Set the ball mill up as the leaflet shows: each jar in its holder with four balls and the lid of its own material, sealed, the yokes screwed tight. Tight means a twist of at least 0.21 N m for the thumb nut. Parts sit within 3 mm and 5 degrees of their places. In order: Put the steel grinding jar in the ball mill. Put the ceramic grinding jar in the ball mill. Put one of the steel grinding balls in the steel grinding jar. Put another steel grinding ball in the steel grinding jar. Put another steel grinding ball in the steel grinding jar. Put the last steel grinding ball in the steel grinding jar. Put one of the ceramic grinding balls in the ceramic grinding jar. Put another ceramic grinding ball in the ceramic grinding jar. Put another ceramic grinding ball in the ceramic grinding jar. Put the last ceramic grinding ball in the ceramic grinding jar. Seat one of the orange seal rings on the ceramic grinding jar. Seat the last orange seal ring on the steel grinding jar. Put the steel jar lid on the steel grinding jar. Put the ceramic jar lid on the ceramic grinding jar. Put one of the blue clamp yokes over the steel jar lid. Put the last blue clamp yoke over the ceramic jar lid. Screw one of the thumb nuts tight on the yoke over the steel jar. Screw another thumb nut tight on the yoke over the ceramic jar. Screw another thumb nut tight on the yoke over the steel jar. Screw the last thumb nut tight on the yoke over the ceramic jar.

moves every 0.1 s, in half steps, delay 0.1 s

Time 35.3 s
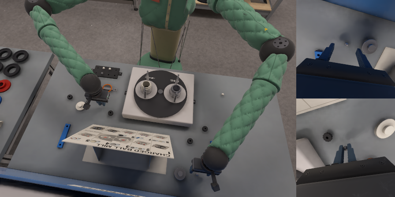C564 R437714350500600500401500516012e365638453 L560718260497598483401500516068e633631371

R562414531e516466482
R577436538e521476476
R588452543e525482471
R593468547e529488467
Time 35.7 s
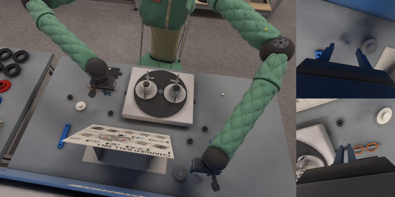C564 R451696356500600500401500516012e367629451 L560717260497598483401500516068e633631371

R597476548e531492463
R598484544e540496455
R600484538e547494450
R603482530
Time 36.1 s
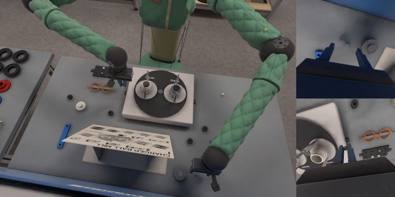C564 R471691366500600500401500516012e373625445 L560717260497598483401500516068e633631371

R606482524
R605482516
R603482507e574494438
R606480497e583494436
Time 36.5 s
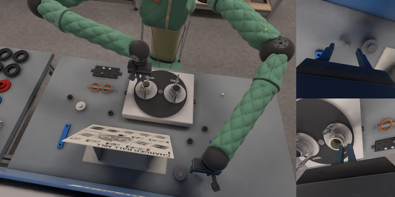C564 R494688371499600500401499516012e385622433 L560718260497598483401500516068e632631371

R605480489e586498438
R603482482e590502441
R603484476e596502443
R604490474e599506445
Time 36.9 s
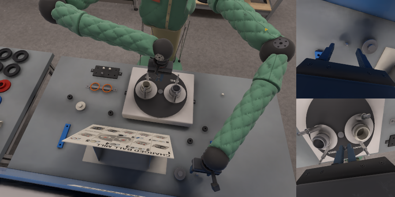C564 R518684368499600501401499516012e403619421 L560718260497598483401500516068e632631371

R597500477e594514451
R572518483e572524463
R540534491
R517530495
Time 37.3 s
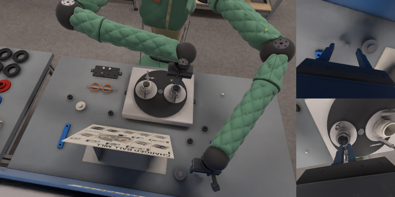C564 R538685363499600501401499516012e422619411 L560718260497598483401500516068e632631371

R503518500
hold
R499500504
hold
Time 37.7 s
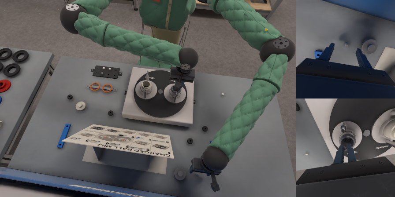C564 R540691362500600500401500516012e424622410 L559717260497598483401500516068e632631371

hold
R498502503 L495512493500500500462
R496506502 L493526487
R496506502 L493534489
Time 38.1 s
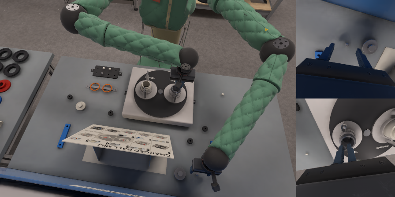C564 R541691362500600500401500516012e424622410 L560718259497598483401500516067e631632371

R499502502 L498526496
L500512500
L500500503
R499496504
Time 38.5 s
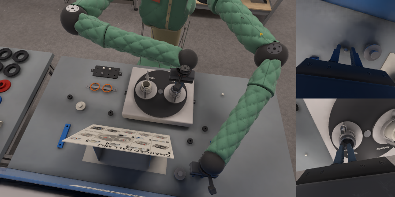C564 R540692362500600500401500516012e424623410 L559725257497599483401500516030e629636369

hold
hold
hold
L498496503
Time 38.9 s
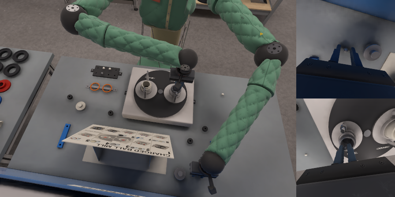C564 R540692362500600500401500516012e424623410 L559725257497598483401500516030e629636369

L495494503
hold
hold
hold
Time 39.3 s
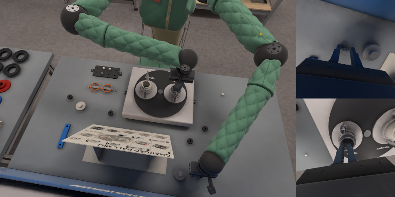C564 R540692362500600500401500516012e424623410 L558725257497598483401500516030e628636369

R499496502498500499518 L499496504500500500470
hold
R499498504500500500500
R499498504
hold
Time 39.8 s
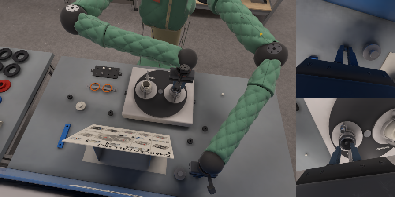C564 R540692362500600500401500516030e424623410 L558725257497599483401500516013e628636369

R499496502
R498486503 L499488507
R496460505 L501466518
R487434513 L502450540e515480507
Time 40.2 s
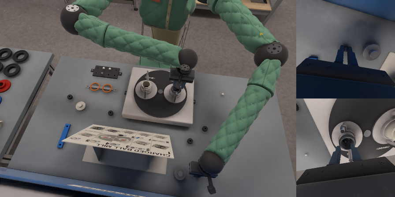C564 R540692362500600500401500516030e424623410 L558724257497599483401500516012e629636369

R467420530 L503446574503500500500e533468513
R446426547 L505450598506500499500
R428460560 L506456603507500498500
R415492566e420502541 L506462603508500499500e547486524
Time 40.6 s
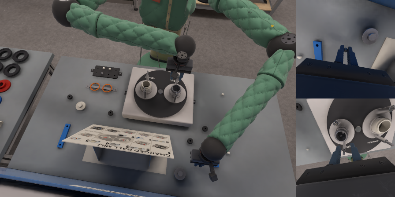C564 R534677368500600500401500516030e416615415 L559715271497599484401500516012e640627374

R414516565e420512544 L504464602e544482524
R414526567 L506462606506500499500e546486526
R416532569 L506460606507500498500e543488526
R413532566 L503460606508500499500e537486524
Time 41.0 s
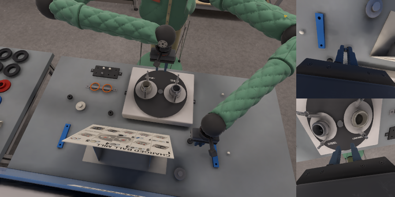C564 R516679381500600499401500516030e397615425 L560707293498599487401500516012e654621382

R412534561 L500460604e531488522
R407536557 L496460606506500499500e531492522
R407534551 L491460605506500499500e524492518
R403534546 L484460605508500499500e515486514
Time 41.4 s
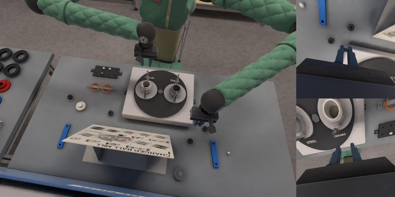C564 R497687394500600499401500516030e379620439 L560699316499600491401500516012e665617390

R401536539 L477458601e508488509
R400536534 L466458598506500499500e494484501
R401536526 L454460591506500499500e479478491
R396536520 L444462588507500498500
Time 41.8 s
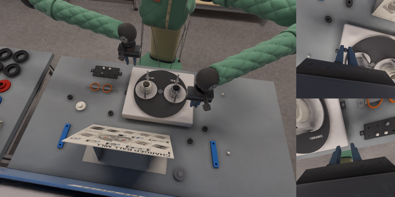C564 R475695403500600500401500516030e363626458 L556691337499600495401500516012e669613394

R395536514 L435468584507500498500
R396538510 L438486573506500499500
R398536507e461524579 L455512551504500501500
R401536506e466520575 L475528529e470506479
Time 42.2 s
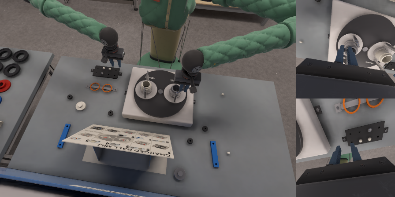C564 R453703406501600500401501516030e350633478 L543685355500600498401501516012e663609390

R404536506e473522570 L490526513
R417538506e478524557 L499514504
R449536503
R476528502
